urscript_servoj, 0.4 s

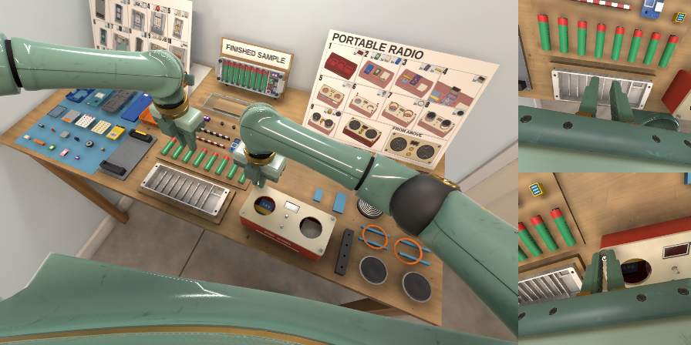R joints 56 -3 -76 72 84 -109 122, 417 66 87, 1 2 -100, -30 -95 -2, 8. L joints 89 46 -110 95 106 -79 56, 467 259 139, 0 0 -100, -30 -95 0, 18. Torso joints 416. Base. Camera 109 12 638, 52 9 -85, 17 -99 0
servoj([0.9743, -0.0445, -1.3277, 1.2565, 1.4740, -1.9063, 2.1311]) # right
rq_move(237) # right
servoj([1.5492, 0.7995, -1.9258, 1.6649, 1.8464, -1.3733, 0.9818]) # left
rq_move(214) # left
set_torso([0.416])
set_base([0.000, 0.000, 0.0000])

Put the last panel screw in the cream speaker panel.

servoj([0.9677, -0.0485, -1.3298, 1.2419, 1.4617, -1.8925, 2.1177]) # right
rq_move(255) # right
